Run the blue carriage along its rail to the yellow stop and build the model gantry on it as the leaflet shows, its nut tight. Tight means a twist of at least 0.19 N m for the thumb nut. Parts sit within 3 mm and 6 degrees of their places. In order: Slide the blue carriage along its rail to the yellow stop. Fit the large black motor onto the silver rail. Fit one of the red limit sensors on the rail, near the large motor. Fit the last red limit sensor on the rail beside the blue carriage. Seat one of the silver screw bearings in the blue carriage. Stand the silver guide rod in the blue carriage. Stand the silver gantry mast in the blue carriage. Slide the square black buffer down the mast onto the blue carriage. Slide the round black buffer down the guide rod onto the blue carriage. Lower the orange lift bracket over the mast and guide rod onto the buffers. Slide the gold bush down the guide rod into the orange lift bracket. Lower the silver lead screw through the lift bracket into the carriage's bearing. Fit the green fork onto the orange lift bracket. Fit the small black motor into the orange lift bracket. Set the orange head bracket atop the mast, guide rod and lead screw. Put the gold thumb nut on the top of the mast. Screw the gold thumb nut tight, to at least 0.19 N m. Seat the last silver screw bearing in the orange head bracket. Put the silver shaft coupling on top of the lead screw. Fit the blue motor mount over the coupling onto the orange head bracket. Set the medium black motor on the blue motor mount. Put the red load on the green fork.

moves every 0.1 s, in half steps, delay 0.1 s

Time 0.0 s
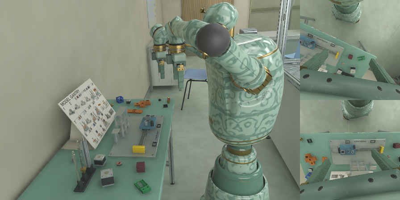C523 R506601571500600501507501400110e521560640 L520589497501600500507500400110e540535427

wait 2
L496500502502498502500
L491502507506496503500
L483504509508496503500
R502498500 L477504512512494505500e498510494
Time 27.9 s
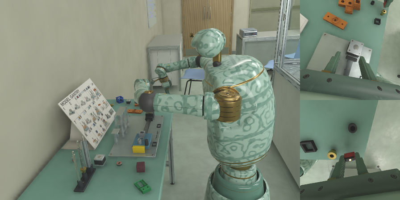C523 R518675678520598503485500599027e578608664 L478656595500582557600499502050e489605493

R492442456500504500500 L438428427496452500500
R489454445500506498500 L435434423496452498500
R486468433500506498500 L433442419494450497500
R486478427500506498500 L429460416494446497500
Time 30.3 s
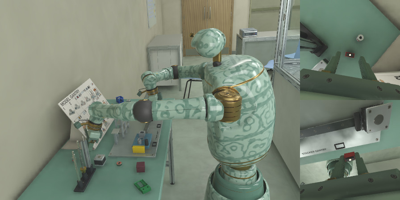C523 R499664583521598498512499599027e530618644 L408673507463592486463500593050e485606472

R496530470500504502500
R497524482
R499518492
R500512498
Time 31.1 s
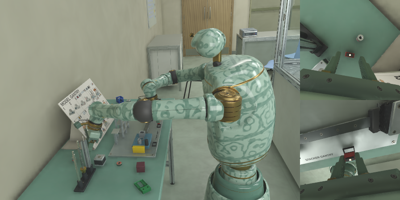C523 R498672576521598498514499599027e526625639 L408673507463592486463500593050e485606472

hold
R500498500
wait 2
R500504500
R500510498
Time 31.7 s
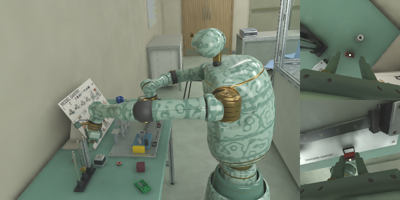C523 R498673576521598498514499599027e526625639 L408673507463592486463500593050e485606472

R500514498
R500514500
R502512500
R502510500
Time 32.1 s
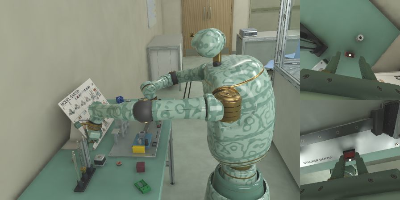C523 R498676576521598498514499599027e526626638 L408673507463592486463500593050e485606472

R500508500
R500506500
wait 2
R500506500
R502508500
R502512500
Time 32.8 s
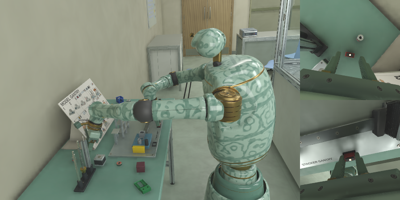C523 R498677576521598498514499599027e527627638 L408673507463592486463500593050e485606472

R502518500
R502520500
R502520500
hold
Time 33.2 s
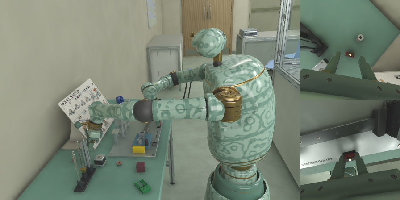C523 R498678576521598497514500599027e527628638 L408673507463592486463500593050e485606472

hold
R502518500
R502514500
R500508500
R500502500
R500498500
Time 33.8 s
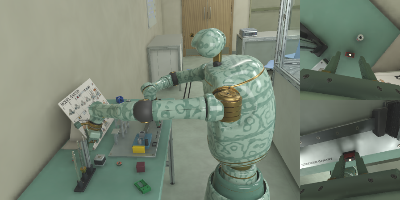C523 R498678576521598497514500599027e527628638 L408673507463592486463500593050e485606472

R500496500500500500500
hold
hold
R500496500500500500510
R500496500500500500509
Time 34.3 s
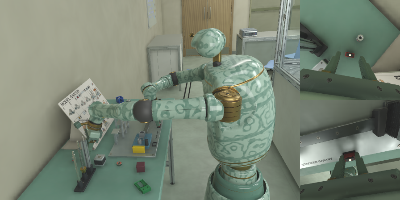C523 R498678576521598497514500599027e527628638 L408673507463592486463500593050e485606472

hold
hold
R500496500 L500506500
R500488500 L500514500
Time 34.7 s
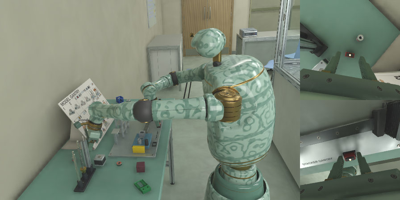C523 R498677576521598497514500599036e527627638 L408673507463592486463500593050e485606472

R498480500 L496524500498500502500
R496472500 L490532499
R496470500 L490528499
R496476500 L494518499
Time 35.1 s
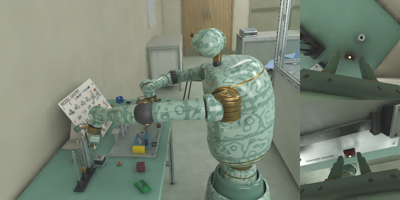C523 R497672576521598497514500599036e526625638 L406680507463591485463500593050e485610474

R498486500 L498508498
hold
hold
hold
L500498500500500500468
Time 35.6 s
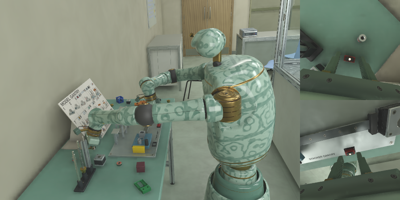C523 R496670576521598497514500599036e525623638 L406681506462591485463500593050e485612476

hold
hold
hold
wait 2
R503482508 L502490500
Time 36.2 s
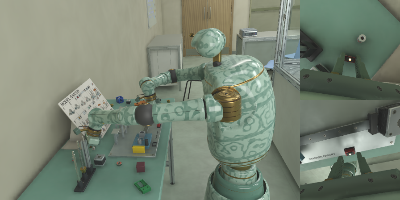C523 R496670576521598497514500599036e525623638 L406681507462591485463500593027e486612477

R503462518500500504500 L506480500
R507434532500500506500 L516462503500502500500
R508412544501500508500 L527446506500504500500
R508398551501500510500 L543436508500506500500
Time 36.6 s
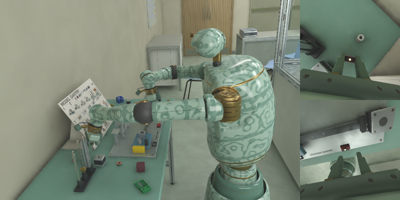C523 R497659582517598497514500599036e527618642 L408675507462591485464500593027e485608473

R509394557503500510500 L557436511500510498500
R509392559503500510500 L572446516502512498500
R509390559501498510500 L582458519500514498500
R509392559501498510500 L588468521500514498500
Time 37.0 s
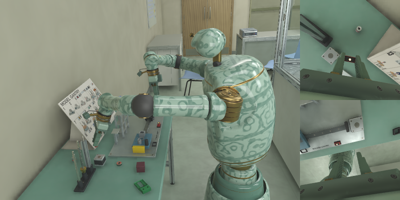C523 R498636595509600499514500599036e535603650 L421663510460591489472499596027e485596461

R509398557503500510500 L590476523500516498500
R508410551503500508500 L592480522500516498500
R505428542501500508500 L592482522500516498500
R504452530 L592486522500516498500
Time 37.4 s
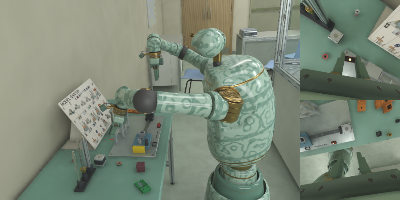C523 R499615607502600499514500599036e545590654 L440657515459591494483499599027e487588453

R503474518502500502500 L592488524500516498500
R500490506 L592488524500516498500
L592492522500516498500
L592498522500516498500
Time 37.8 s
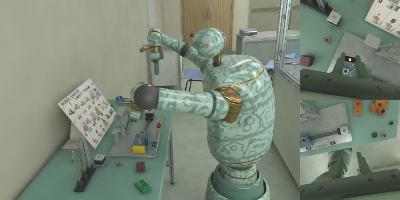C523 R500610610500600500514500599036e548586655 L460654521459591499496499600027e489584451

L592504524500516498500e500488520
L586520523500516498500e496498528
L576536520500514500500e493510533
R502498500 L559548515500512500500
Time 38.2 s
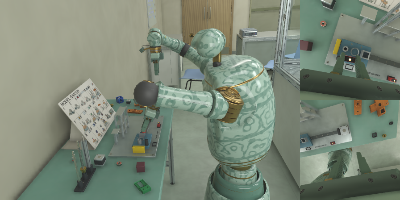C523 R500610610500600500514500599036e548586655 L479657526460591504507499600027e489582455

L545554510500508498500
L531548507500506498500
L520538504
L512524503
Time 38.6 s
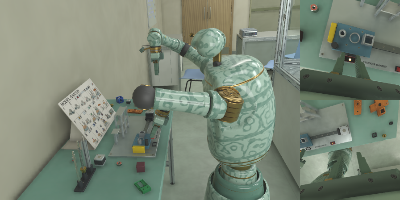C523 R500610610500600500514500599036e548586655 L488667528460592505513500599027e487588462

L506516501
L502514500
L500510500
L500506500
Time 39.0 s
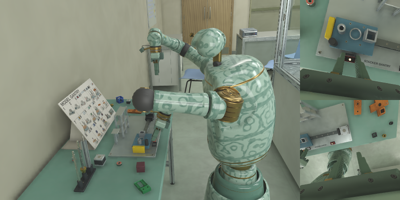C523 R500610610500600500514500599036e548585655 L489672528460592506513500599027e486591463

hold
L502500500
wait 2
L500504500500502500500
L498510502500502502500
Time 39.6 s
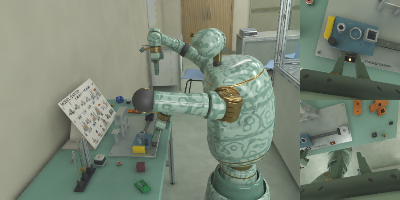C523 R500610610500600500514500599036e548586655 L489673529460592506513499599027e486591464

L498514502500502502500
L500514500
L500512500
L500510500
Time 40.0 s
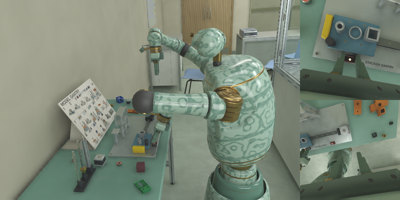C523 R500610610500600500514500599036e548586655 L489676529460591506515500599027e485593464

L502508500
L502506500
hold
hold
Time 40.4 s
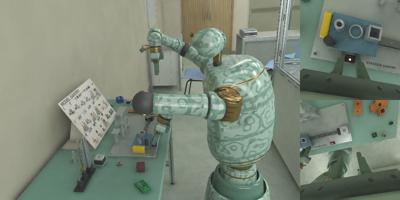C523 R500610610500600500514500599036e548585655 L489678529460591506515500599027e485595465

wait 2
L500504500
L500506500
L498510500
L498516500
L498518500
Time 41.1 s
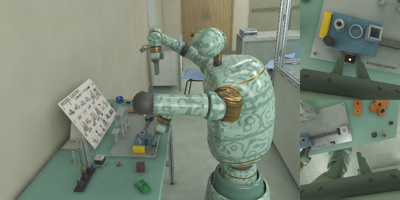C523 R500610610500600500514500599036e548585655 L489678529459591506515500599027e485595465

L496518500
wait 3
L498516500
L498514500
L500508500
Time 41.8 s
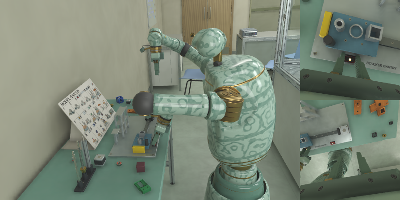C523 R500610610500600500514500599036e548586655 L489678529459591506515500599027e485595465

L500502500
L502498500
L502496500
hold
hold
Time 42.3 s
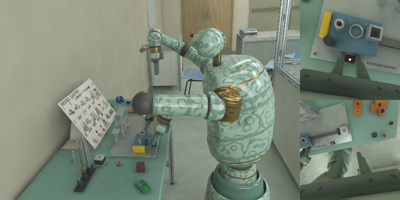C523 R500610610500600500514500599036e548586655 L489678529460591506515500599027e485595465

L502496500500500500510
L502496500500500500509
hold
hold
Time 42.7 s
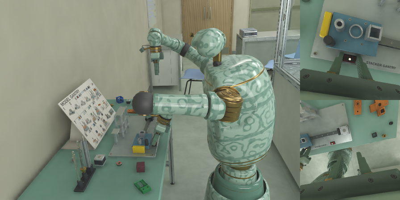C523 R500610610500600500514500599036e548585655 L489677529460591506515500599036e485595465

L502496500
L506488500
L510472497
L509452493500496498500
L497436484500488496512
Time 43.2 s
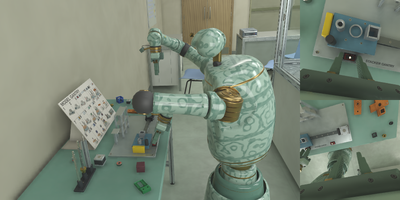C523 R500610610500600500514500599036e548585655 L490674529460591506515500599036e485593464

L478426472499480492500
L458434459499470486500e515462443
L439454447501458482500e515480439
L427478440502450480500e513500435
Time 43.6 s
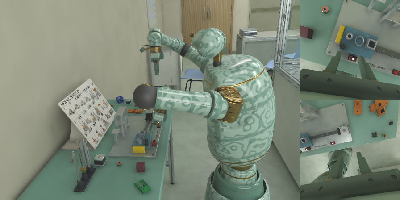C523 R500610610500600500514500599036e548585655 L487661524464593502503499600048e488584455

L422500436504448478500
L420518436506446477500
L423534438508446479500
L425542442511450483500
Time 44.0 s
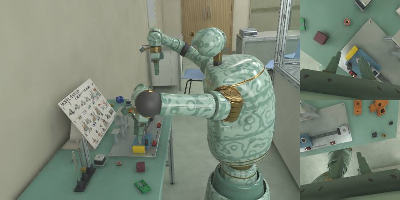C523 R500610610500600500514500599036e549585655 L468659509484598493461500592048e490588443

L429546446511454485500
L438546455511460489500
L453542468509470493500
L470534478506480496500
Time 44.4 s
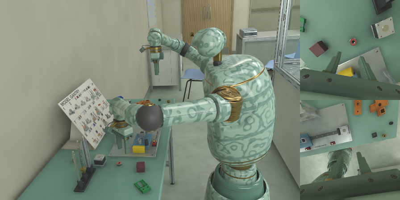C523 R500610610500600500514500599036e549585655 L453669497498600498431500573048e491597437

L485522489502490498500
L494512497500496500500
hold
hold
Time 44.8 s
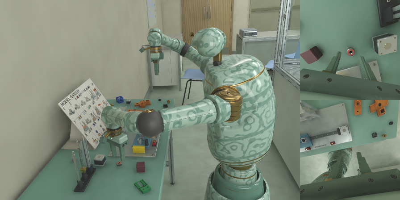C523 R500610610500600500514500599036e548585655 L448675494501600500424501565048e491602437

hold
L500508500
L500518500500500502500
L498528500
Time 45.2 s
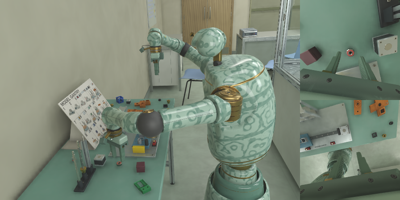C523 R500610610500600500514500599036e548585655 L448676494501600500424500565048e491602437

L498534500
L500526500
L502514500
hold
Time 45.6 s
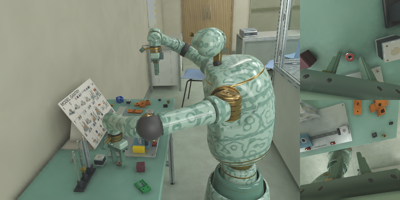C523 R500610610500600500514500599036e548585655 L448682494500600500424500565048e490606438

hold
L500498500500500500469
hold
hold
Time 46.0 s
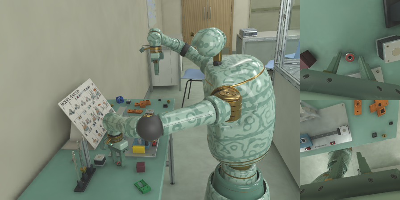C523 R500610610500600500514500599036e548585655 L448683494500600500424500565030e490606438

hold
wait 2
L502492502500500500490
L504480506
L513462517500498500500
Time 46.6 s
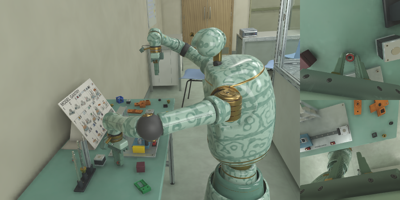C523 R500610610500600500514500599036e548585655 L448681494500600500424500565025e490606438

L527446532500494500500
L540438553500492500500
L550436570500490500500
L555442580500490498500
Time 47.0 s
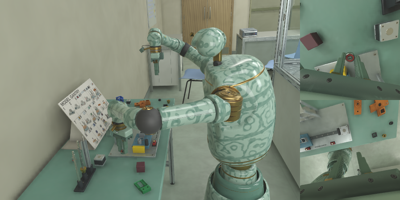C523 R500610610500600500514500599036e548585655 L454670503500600501421499561024e490600439

L557452582500490498500
L559470581500488498500
L557488578500488500500
L545508564502492500500
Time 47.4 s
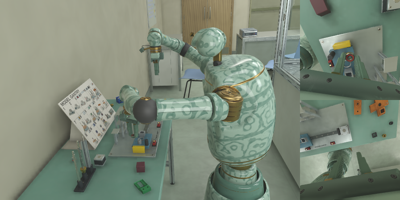C523 R500610610500600500514500599036e548585655 L465661519501600500417500555024e487596450

L534520549502494500500
L520522528
L509518511
L504512502
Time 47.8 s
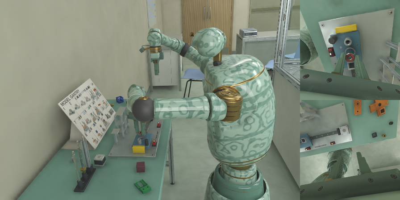C523 R500610610500600500514500599036e548585655 L473665531501600500414500551024e485598459

L502510500
L500506500
L500502500
hold
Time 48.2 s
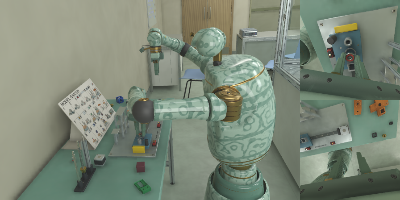C523 R500610610500600500514500599036e548585655 L473667531501600501414500551024e485600459

hold
L500506500
L500512500
L500514500
L500516500
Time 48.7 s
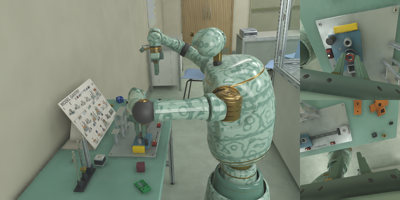C523 R500610610500600500514500599036e548585655 L473668531501600501414500551024e485601460

L500514500
L500512500
L500508500
L502506500
